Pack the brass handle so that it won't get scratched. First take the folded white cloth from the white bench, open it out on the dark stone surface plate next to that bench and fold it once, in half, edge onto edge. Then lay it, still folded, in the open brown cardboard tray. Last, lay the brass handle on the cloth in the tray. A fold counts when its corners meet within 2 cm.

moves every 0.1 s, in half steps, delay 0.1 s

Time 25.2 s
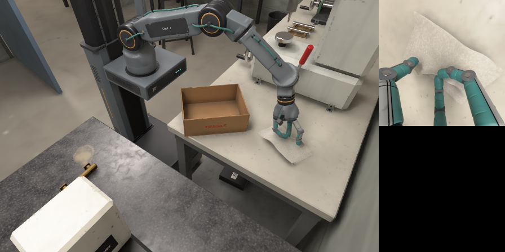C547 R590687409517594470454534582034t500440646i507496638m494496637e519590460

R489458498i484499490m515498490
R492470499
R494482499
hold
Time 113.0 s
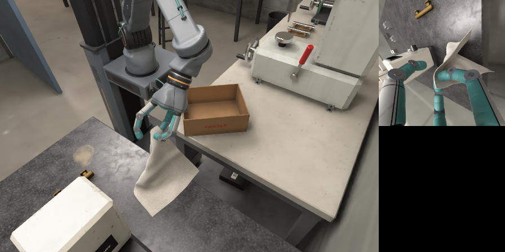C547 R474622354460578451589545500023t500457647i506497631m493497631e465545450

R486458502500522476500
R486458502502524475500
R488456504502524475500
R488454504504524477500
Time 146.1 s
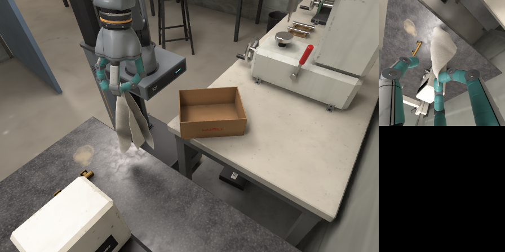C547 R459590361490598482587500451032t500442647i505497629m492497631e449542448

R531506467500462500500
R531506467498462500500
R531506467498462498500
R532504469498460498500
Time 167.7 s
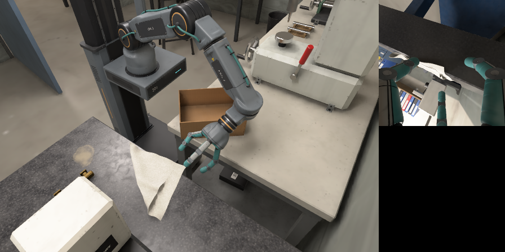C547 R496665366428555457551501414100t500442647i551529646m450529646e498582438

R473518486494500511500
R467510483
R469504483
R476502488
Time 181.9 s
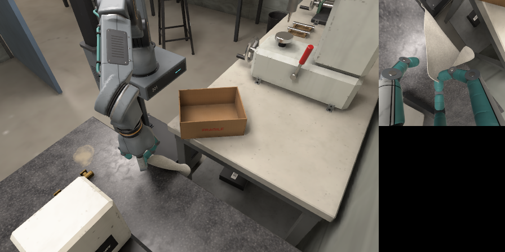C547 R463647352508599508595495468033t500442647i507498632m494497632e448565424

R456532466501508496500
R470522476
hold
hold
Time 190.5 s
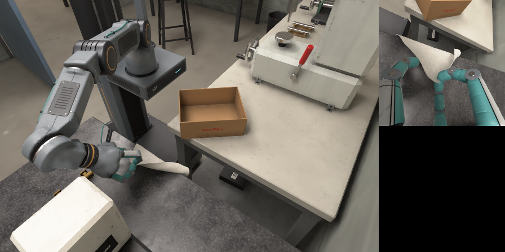C547 R456650351556576532561488422033t500442647i507497631m494497631e428595409

R458514480487506518500
R458512480487506518500
R459512482487506518500
R459512482487504518500
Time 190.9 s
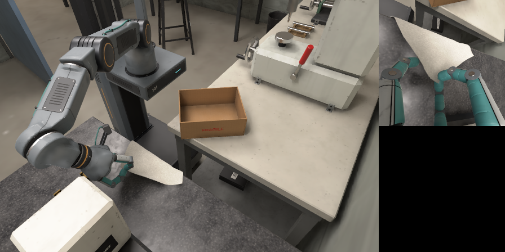C547 R449653348549583525560488421033t500442647i507497631m494497631e427592410

R461512482487504518500
R467510485488504516500
R480506491
hold
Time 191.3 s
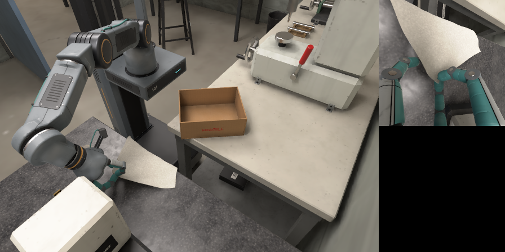C547 R442655345542589518559489420033t500442647i507496631m494497631e426590411

hold
hold
hold
R494500499498502502500
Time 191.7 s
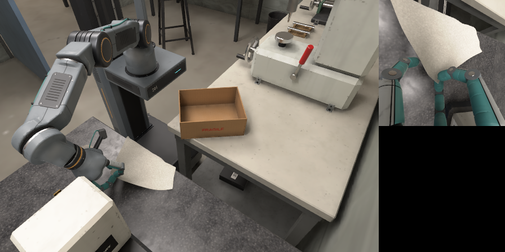C547 R442656344540590517559489420033t500442647i507496631m494497631e426589411

R487502496495502507500
R487502496
R493500497
hold
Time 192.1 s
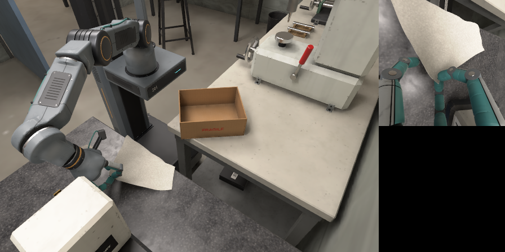C547 R440656343538591515558489420033t500442647i507496631m494497631e426588411

hold
hold
hold
hold
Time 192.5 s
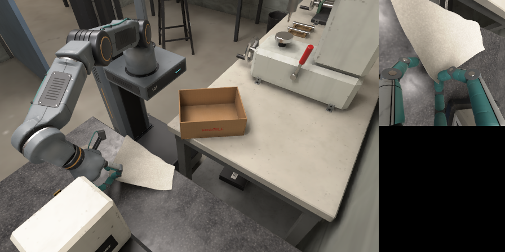C547 R440656343538591515558489420033t500442647i507496631m494497631e426588411

hold
R491502495499504506500
R482508489496506513500
R475514482495506517500
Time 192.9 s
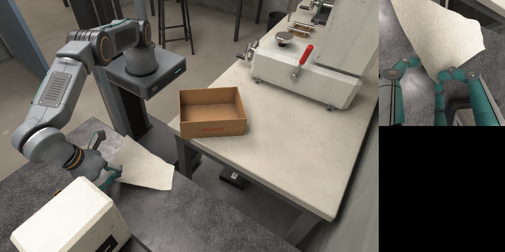C547 R439657343537592514558489419033t500442647i507496631m494497631e426588411

R472516478495506519500
R472516478495508519500
R472516478493508519500
R472516478493508519500
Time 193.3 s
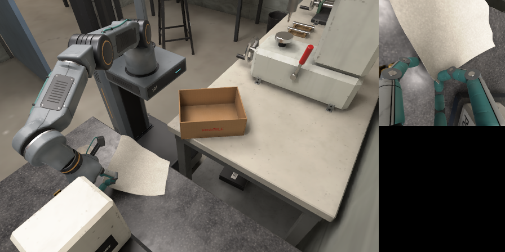C547 R434660339528596510555493417033t500442647i507496631m494497631e426591410

R472516478493508519500
R472514478495508519500
R475512480495506519500
R484508486496504513500
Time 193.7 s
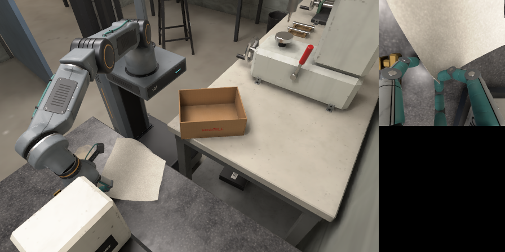C547 R429663335518598506552496415032t500442647i507496631m494497631e427593410

hold
hold
hold
hold
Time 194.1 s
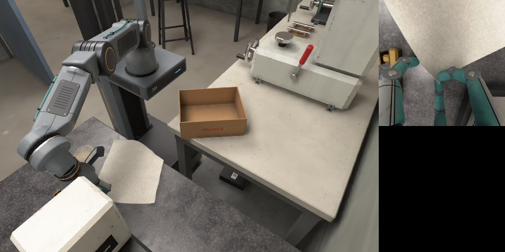C547 R428664334514599505551497414032t500442647i507496631m494497631e427595409

Ri496506504m504504503
Ri508512508m490512508
Ri509512508m490511508
Ri510509507m490508507
Rm493504505
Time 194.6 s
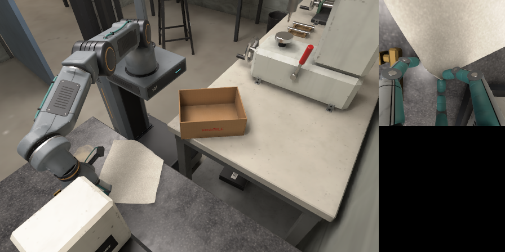C547 R427664334513599505551497414041t500442647i512506638m488506638e427595409

Ri505503504m495503504
Ri505503504m495503504
Ri504503504m496503504
Rm497502503
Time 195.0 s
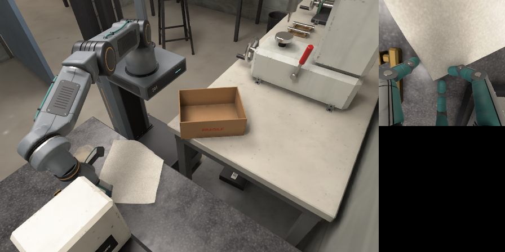C547 R427664334513599505551497414053t500442647i520511644m480511644e427595409

Ri501501501
Rm497502501
Rm496503502
Rm494504502
Rm494504502
R494494499m494504502
R485486494m494504501
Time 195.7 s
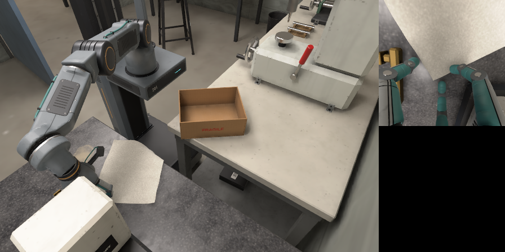C547 R427663334513599504551497414058t500442647i523513647m477513647e427595409

R481470495499500504500m496502501
R486450500497502509500m501499499
R498432512496504515500m504497499
R510420525495508519500m504497499
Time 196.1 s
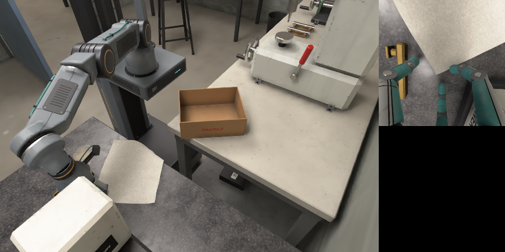C547 R425660333512599504551497414062t500442647i523513647m472516648e426596409

R526420538495512519500m503498499
R542426550496520515500
R560438559498526511500
R571448568499532506500
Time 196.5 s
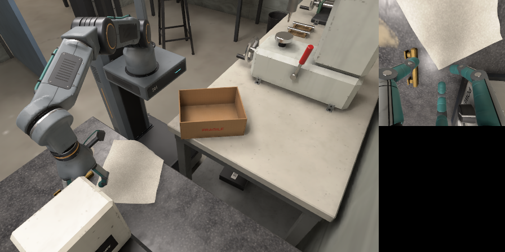C547 R428648337502600501546500411059t500442647i523513647m476514647e431578415

R580456572498534502500
R581460574500536500500
R576466569500534500500
R564470559502530500500
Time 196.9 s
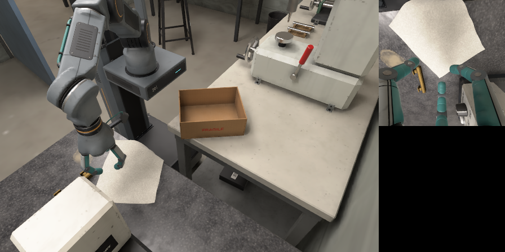C547 R440640348500600499528500404059t500442647i523513647m476514646e438561426

R547478541502522500500
R526488524
R512494510
hold
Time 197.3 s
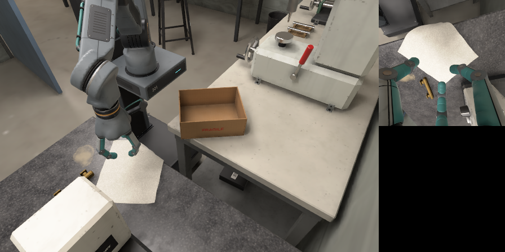C547 R448636356499600500515500401059t500442647i523513647m476514646e443554432

hold
hold
R499522504t500505500i523513500m478513500
R497548509
R496578513
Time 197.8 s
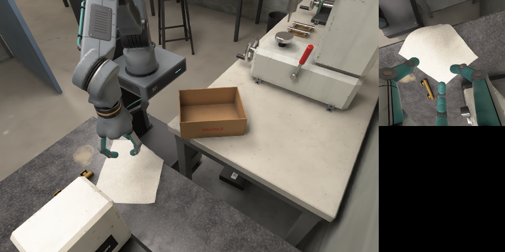C547 R449637357500600500514500401065t500443647i527516647m472516647e443554432

R496592515
R496596515
R496588511
R497574509
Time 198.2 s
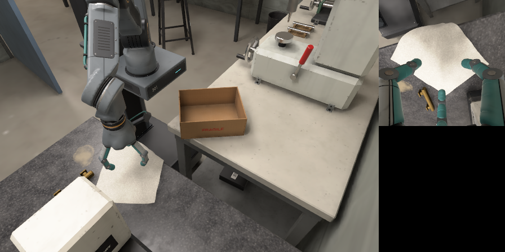C547 R448651358500600501514501401089t500447647i545526647m455526646e443557430

R499558504
R501536504
R500518502
hold
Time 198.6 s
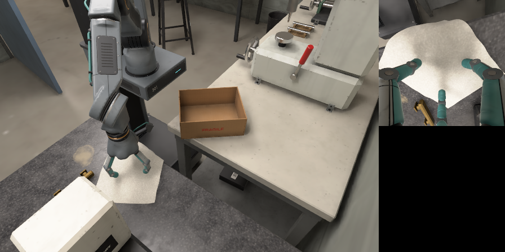C547 R448662359500600501514501401089t500447647i545526647m455526646e443560427

hold
hold
R500500502
R500504502
R500506502
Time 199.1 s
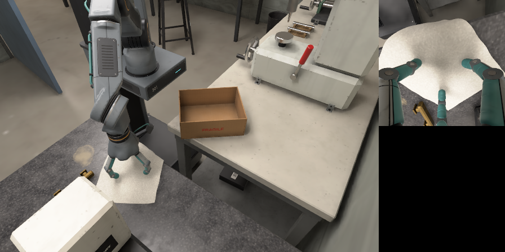C547 R448663359500600500514500401090t500447647i545526647m455526646e443560427

R500508500
R500510500498500500500
R500510500
R500510502
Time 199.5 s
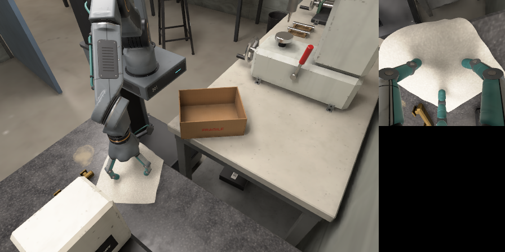C547 R448664359500600500514500401089t500447647i545526646m455526646e443561427

R500498502
hold
Rm499500500
Ri501501500
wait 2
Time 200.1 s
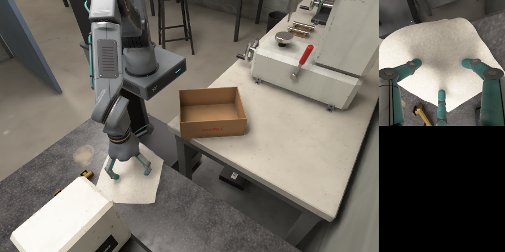C547 R448664359500600500514500401090t500447647i546527646m454526646e443561427

R504498499500498500500
R508500499500492500500
R514502496500486500500
R517502495500480500500
R519502495500478500500i501500501
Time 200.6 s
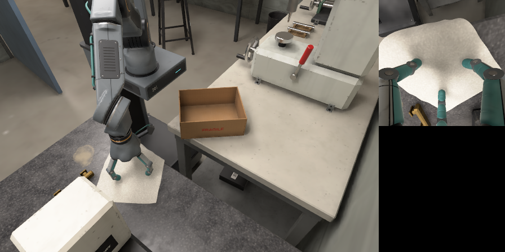C547 R449664359500600499519499402090t500447647i546527646m454526646e443561427

R521502495500478500500
R521502495502478502500
R521502495502478502500
R521504495500478502500
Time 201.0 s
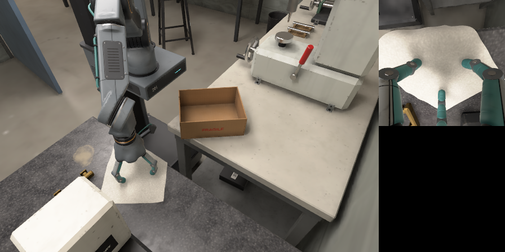C547 R453664358500600500531500405090t500447647i545527647m454526646e445562426

R521504495500478502500
R519504495500478502500i503500500
R519502493502478502500
R517502493500476502500
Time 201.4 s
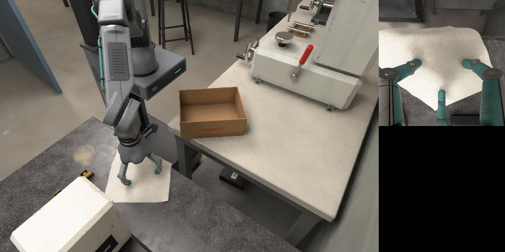C547 R456664357500600500542500409089t500447647i545526647m454526646e447563425

R515504494500476502500
R513504494500478502500
R513504494500478502500i503501500
R511502494500478502500
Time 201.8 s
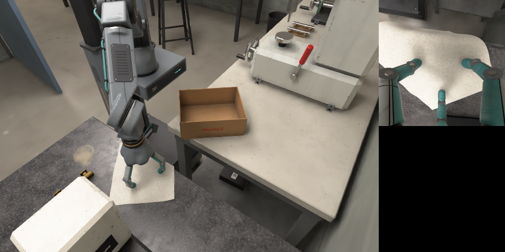C547 R458664355500600500554500416090t500447647i545526646m454526646e448565424

R511502494500478502500
R507502493500478502500i503501501
R505504491500478502500
R503504491500478500500i502501501
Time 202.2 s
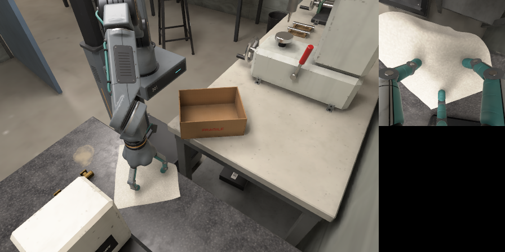C547 R460664354500600500564500423091t500447647i547526646m454526646e449566424

R503504493500478500500
R501502492500478502500
R501502492500478502500
R499504492500476502500
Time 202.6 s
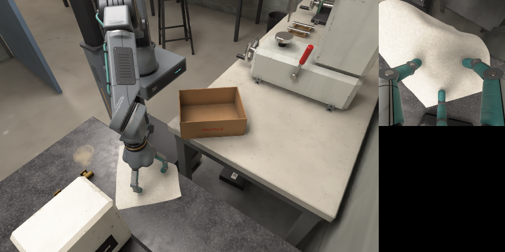C547 R460664352500600500573500432091t500447647i547527647m454526646e449567423

R497504492500476502500i501501500
R497502492500478502500
R497502492500478502500i501499500
R497502492500478502500i500498500
